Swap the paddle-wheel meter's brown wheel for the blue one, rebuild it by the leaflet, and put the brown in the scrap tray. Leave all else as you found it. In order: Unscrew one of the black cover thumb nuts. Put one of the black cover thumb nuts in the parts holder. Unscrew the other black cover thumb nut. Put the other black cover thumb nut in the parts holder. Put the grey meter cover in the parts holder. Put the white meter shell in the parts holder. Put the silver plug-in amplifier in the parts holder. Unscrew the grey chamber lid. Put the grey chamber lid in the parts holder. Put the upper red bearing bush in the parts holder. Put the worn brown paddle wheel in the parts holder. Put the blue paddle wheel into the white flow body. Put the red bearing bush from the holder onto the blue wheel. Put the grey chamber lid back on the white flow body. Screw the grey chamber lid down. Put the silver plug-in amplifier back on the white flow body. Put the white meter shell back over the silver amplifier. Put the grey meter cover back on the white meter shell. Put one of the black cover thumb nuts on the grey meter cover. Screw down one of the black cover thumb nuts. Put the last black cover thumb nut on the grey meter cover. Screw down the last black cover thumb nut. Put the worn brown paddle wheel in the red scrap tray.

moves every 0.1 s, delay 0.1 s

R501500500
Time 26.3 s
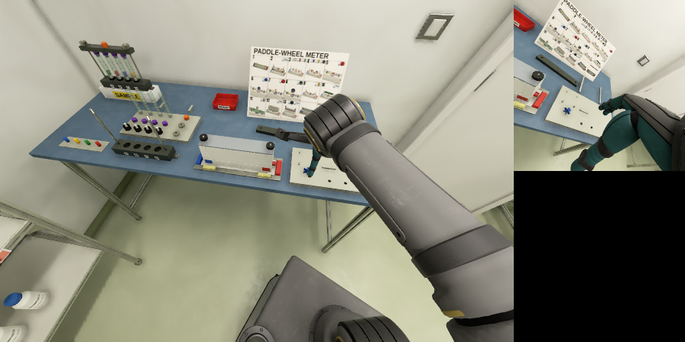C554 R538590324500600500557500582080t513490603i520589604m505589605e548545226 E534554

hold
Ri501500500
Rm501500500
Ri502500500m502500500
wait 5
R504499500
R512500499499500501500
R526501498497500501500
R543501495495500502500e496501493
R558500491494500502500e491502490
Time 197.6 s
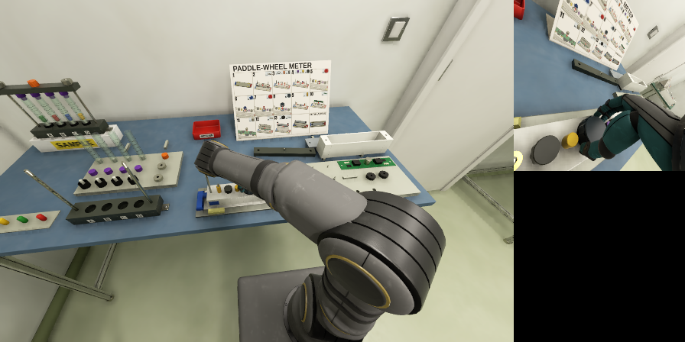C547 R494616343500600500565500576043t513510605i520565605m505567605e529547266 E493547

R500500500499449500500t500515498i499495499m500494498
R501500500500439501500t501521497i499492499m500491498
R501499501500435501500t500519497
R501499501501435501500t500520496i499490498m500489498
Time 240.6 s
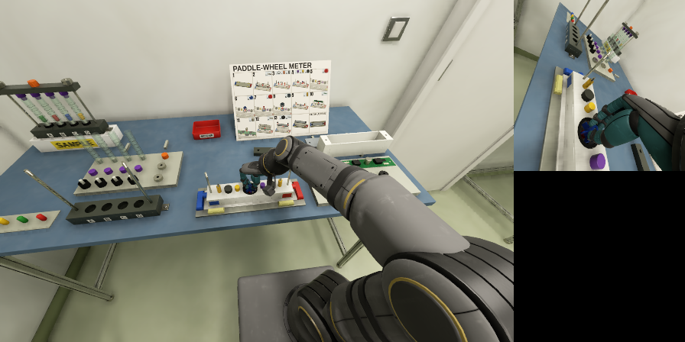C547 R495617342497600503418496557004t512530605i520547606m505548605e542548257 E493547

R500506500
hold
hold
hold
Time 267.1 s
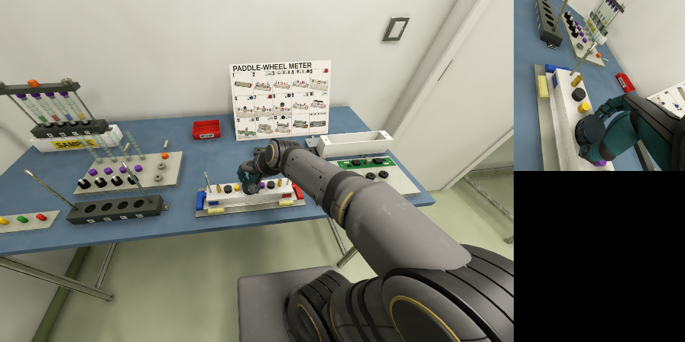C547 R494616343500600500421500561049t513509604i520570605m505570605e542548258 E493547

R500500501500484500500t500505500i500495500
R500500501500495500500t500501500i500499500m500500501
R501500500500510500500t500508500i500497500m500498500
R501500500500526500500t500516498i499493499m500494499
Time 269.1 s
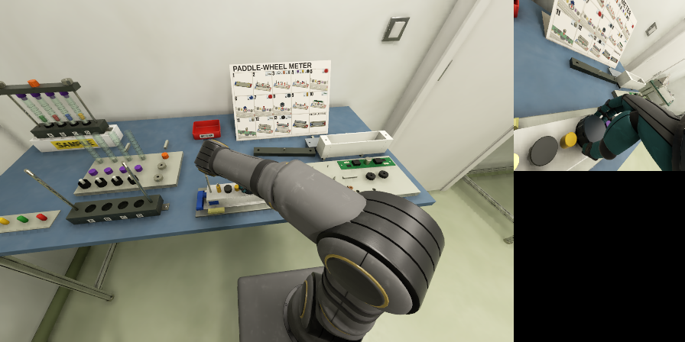C547 R494616343500600500574500567040t510512604i520565605m504564605e529547269 E493547

R500500501
hold
hold
hold
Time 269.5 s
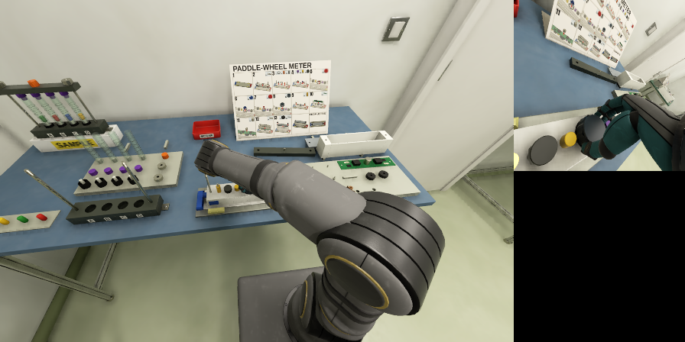C547 R494616343500600500574500567040t512512604i520565605m504564605e529547268 E493547

R500500503t505518497i499492499m500494498
R500500503500499500500t502508499i500497499m500497499
R500500503500497500500t500499500i500501500m500501500
R500499503500493500500
R500500502499480500500t501499500i500502500m500502500
R501500501499466500500t501499500i500503500m500502500
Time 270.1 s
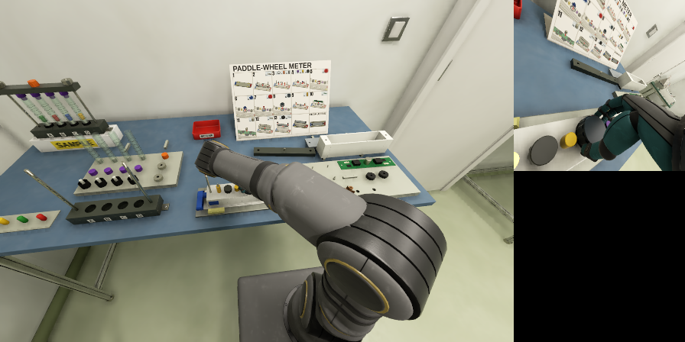C547 R494616343500600501571500570044t511510604i520566605m504566605e528547265 E493547

R501500500499450500500t501497500i500504500m500504500
R501499500500440500500
R501498501501435500500t500497500
R501498501501435501500t500499500m501502500
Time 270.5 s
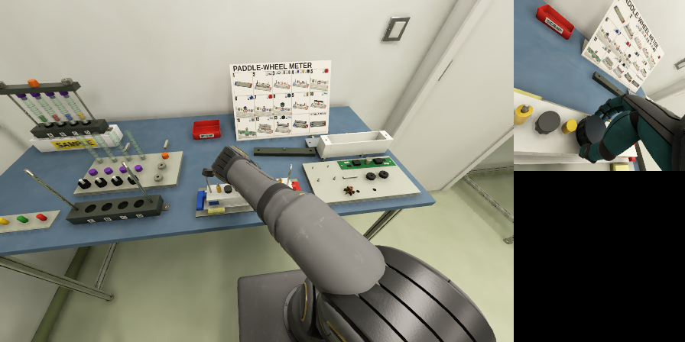C547 R494616343500600499521501598050t512507604i520570605m504569605e529549250 E493547

R502499502500437501500t501501500m501501500
R502500502500438501500
R501501502500441500500
R500501501500445500500
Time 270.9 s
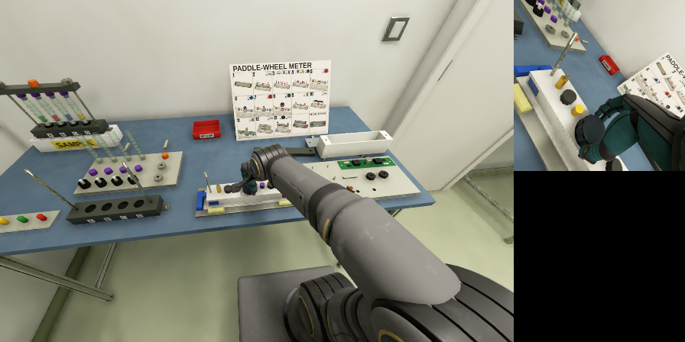C547 R494615343500600500449500586051t512507604i520570605m505570605e541548254 E493547

R500500501500455501500t500505500i500495500m500495500
R500500501500469501500
R500500501500484501500t500505500i500495500
R500500500500496500500t500501500i500499500m501500500
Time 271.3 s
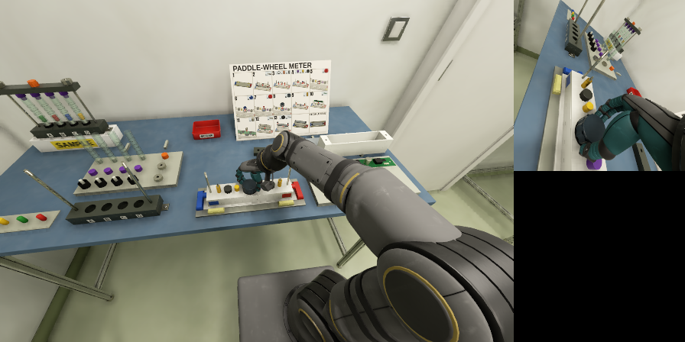C547 R494616343500600500414500552044t513510605i520567605m505567605e541547261 E493547

R501500500500510500500t500508500i500497500m500498500
R501500500500525500500t501516498i500493500m500494499
R501500500500541500500t501520497i499491499m500492498
R500500501500552500500m500492498
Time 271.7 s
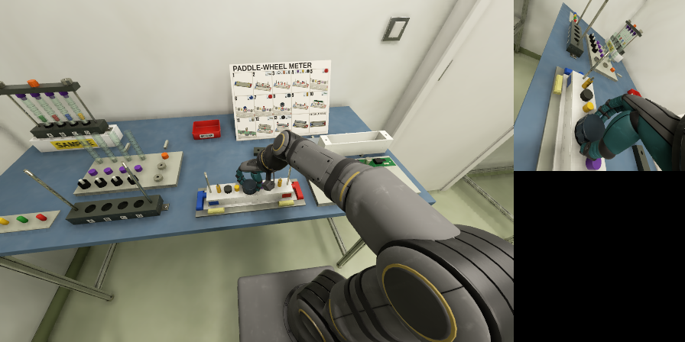C547 R494616343500600500423500563042t512512605i520567606m505566605e542548257 E493547

R500500501500558500500t502520496i499488498m500490497
R500500501500560500500
R500500501500562499500t503520496
R499500501500565499500
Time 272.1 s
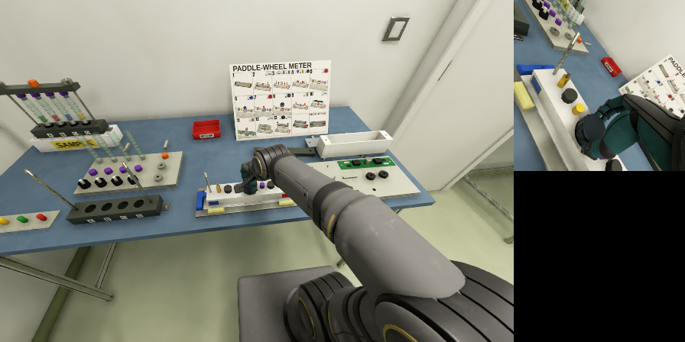C547 R495616343500600499478501598041t511512604i521566605m506565605e534549250 E493547

R499500502501567499500
R499500502501563499500
R500499502501555500500t504516498i499493499m500493499
R500499502501539500500t502506500i500498500m500498500
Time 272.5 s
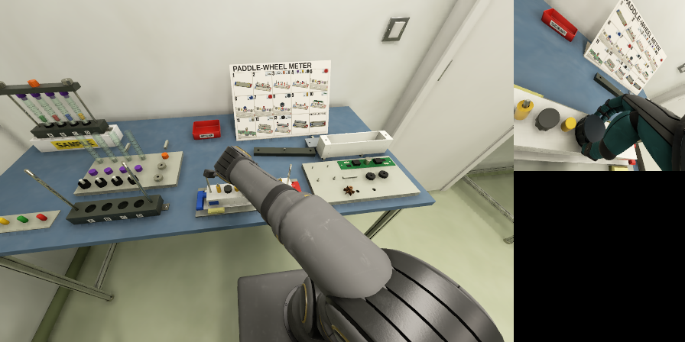C547 R494616343500600499551501586041t510511604i521565605m506565605e527548260 E493547

R501499502501524500500t501500500i500501500m500501500
R500499502500509500500t501499500i500502500m500501500
R500500502500498500500t501499500i500503500m500502500
R501500501499482500500t501499500i500504500m500503500
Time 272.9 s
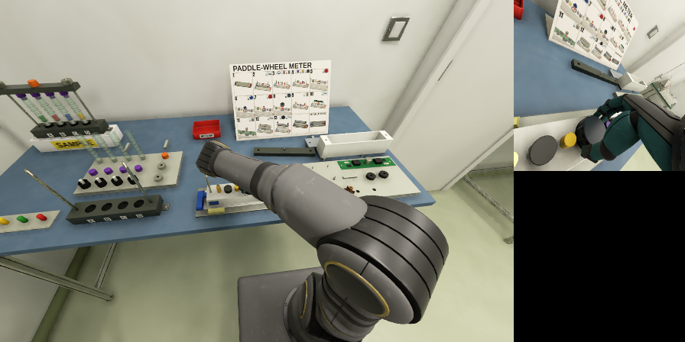C547 R494616343500600500572500569045t510509604i521567605m506566605e529547267 E493547

R501501500499466500500t501498500i500504500m500503500
R501500500499450500500
R501499500500439500500t500499500
R501498501501435501500t501500500m500501500
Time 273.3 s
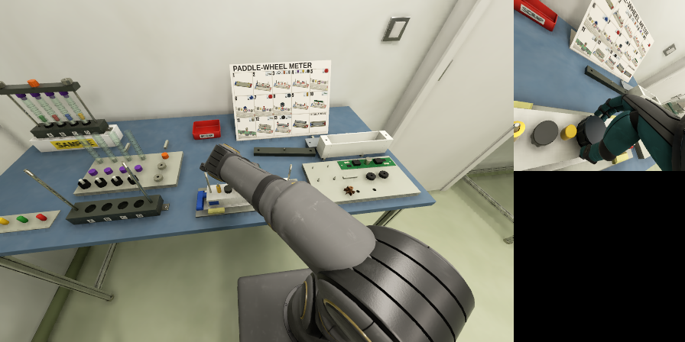C547 R494616343500600499539501592050t511507604i521570605m506569605e528549253 E493547

R501498501501435501500m500501500
R501499501501437501500t501501500
R501500501501439500500t501501500m500501500
R501501501500441500500i499500500
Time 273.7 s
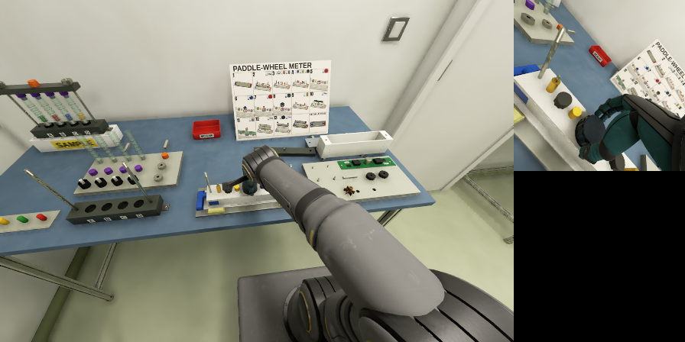C547 R494616343500600500465500594050t512507604i521570605m506570605e539548251 E493547

R501501502500445500500
R500500502500455501500t501505500i500495500m500495500
R500499501500469501500i500495500
R500499500500484500500t501505500i500495500
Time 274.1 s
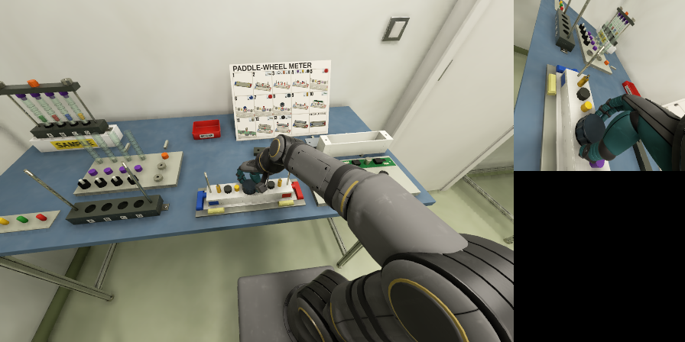C547 R494616343500600500416500554044t513510604i520567605m506567605e542547260 E493547

R500500500500496500500t500501500i500499500m500501500
R501500501500510500500t500507500i500497500m500498500
R501500500500526500500t500515498i499493499m500494499
R501500500500541500500t501520497i499491499m500491498
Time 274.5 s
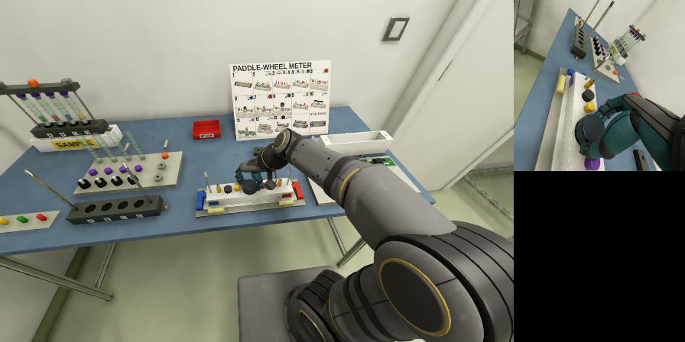C547 R494616343500600500419500559041t512512605i520567605m506566605e542548259 E493547

R500500500500551500500i499490499
R500500501500557500500t502520496i499488498m499490498
R500500501500561500500t503519496
R499500501500563500500
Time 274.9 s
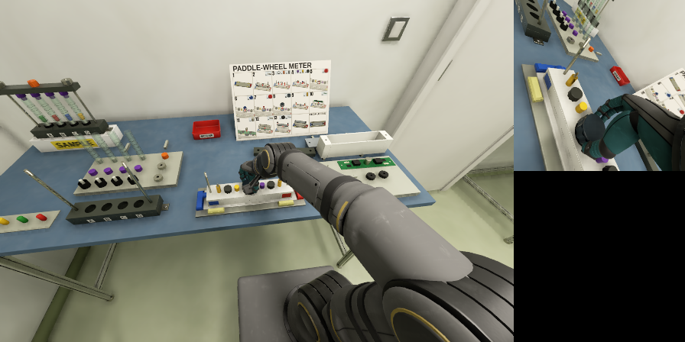C547 R495616343500600499461501592040t511513605i521566605m505565605e537549250 E493547

R500500501500565499500t504520496
R500500501501566499500
R500500502501563499500
R499500502501555500500
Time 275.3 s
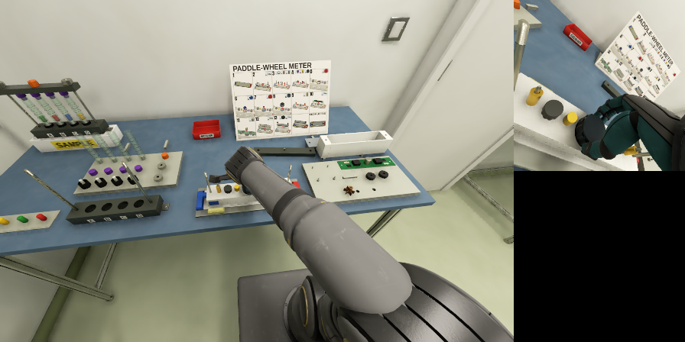C547 R495616343500600499535501594040t511512604i520565605m505564605e527548255 E493547

R500499503501539500500
R500499503501524500500
R500499502500512500500
Rt506521496i499491499m501493498
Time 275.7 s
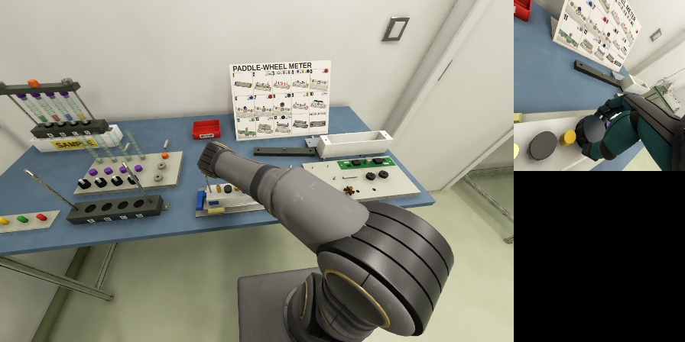C547 R495616343500600501572500569040t510511604i520564605m504564605e529547267 E493547

hold
hold
R500500501
Rt507521496m500492498
hold
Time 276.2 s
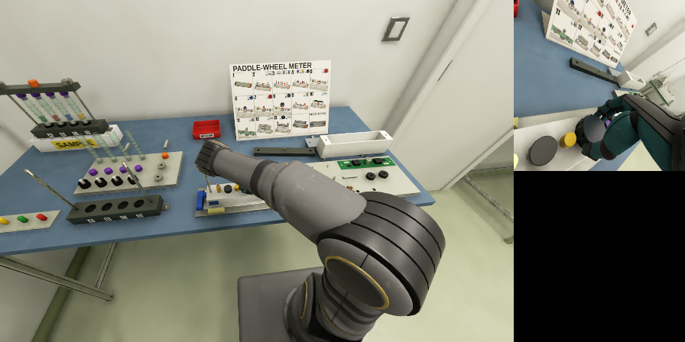C547 R495616343500600500574500567040t510512604i520565605m505564605e529547268 E493547

hold
R500500503t506518497i499492499m500493498
R500500503500499500500t502508499i499497499m500497499
R500500503500497500500t499500500i500501500m500501500
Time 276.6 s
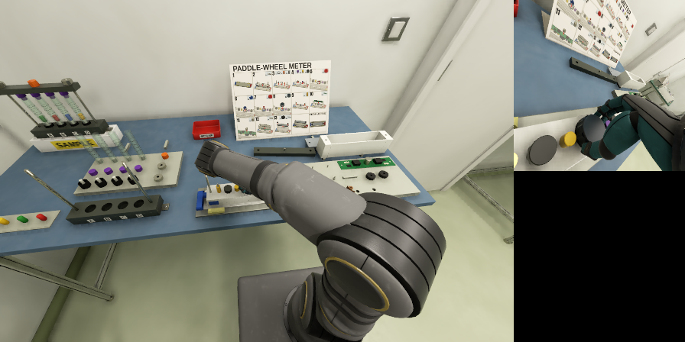C547 R495616343500600500574500567040t511511604i520565605m505564605e529547268 E493547

R500500503500493500500t500499500
R500500502499480500500t500499500i501502500m500502500
R500500501499466500500t501499500i500503500m500503500
R501500501499450500500t501497500i500505500m500505500
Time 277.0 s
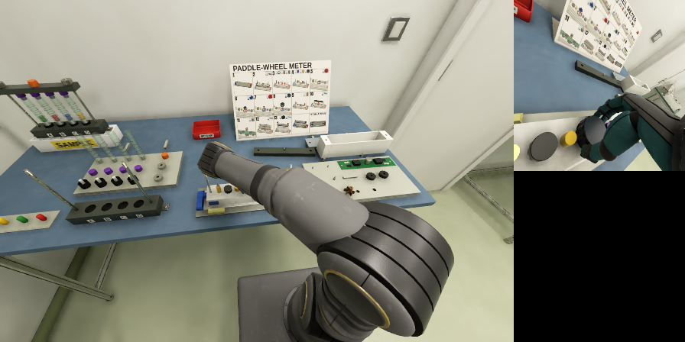C547 R494616343500600500560500580045t511509604i520567605m505566605e527548261 E493547

R501499501500440500500
R501498501501435501500m500502500
R501498501501435501500t501500500m500501500
R501499501501437501500
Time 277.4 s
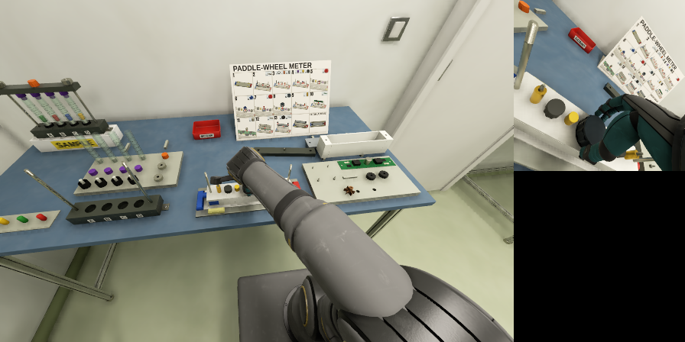C547 R494616343500600500483500598051t511506604i520571605m505570605e532549249 E493547

R501500501500438500500t501501500
R501501501500441500500t501501500
R501501501500445500500t501501500
R500500502500455501500t501506500i500495500m500495500
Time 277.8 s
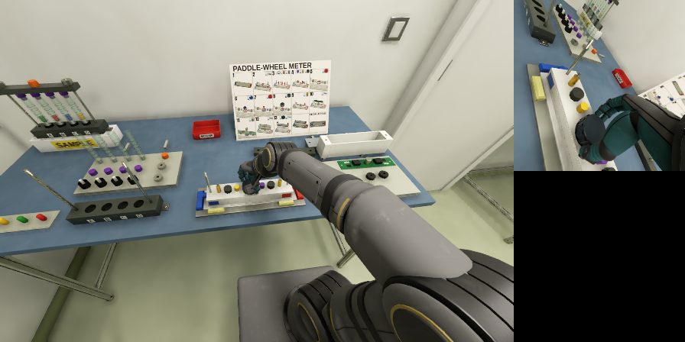C547 R494616343501600500430500571051t512507604i520571605m505570605e542548256 E493547

R500500501500469501500
R500500501500484500500i500495500
R500500500500496500500t500501500i500499500m501500500
R500500500500510500500t500507500i499496500m500498500
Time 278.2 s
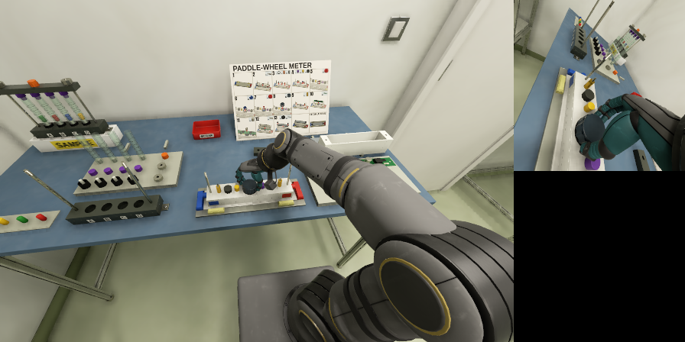C547 R494616343500600500413500550044t513511604i520567605m505566605e541547261 E493547

R501500500500526500500t500515498i499493499m500494499
R501500500500541500500t501520497i499491499m500491498
R501500501500551500500i499491499
R500500501500557500500t503520497i499489499m500490498
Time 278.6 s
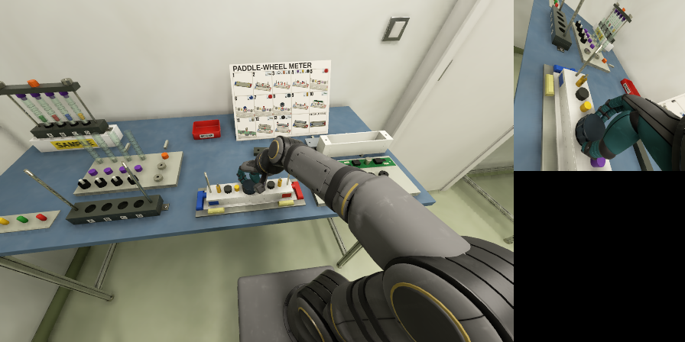C547 R495616343500600500439500579040t512513604i520567605m505565605e541548255 E493547

R500500501500561500500t503519496
R499500501500563500500t503520496
R500500501500566500500
R500500501501567500500
